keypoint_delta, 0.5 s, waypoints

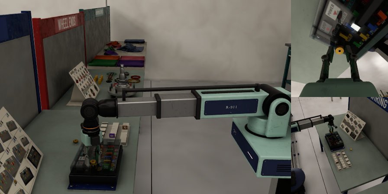R -205 622 1008, 0 100 0, 84 0 54, 35. Base. Camera 1578, 1 32 95, 100 -2 0

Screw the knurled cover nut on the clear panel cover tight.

R500500500567500479433500521
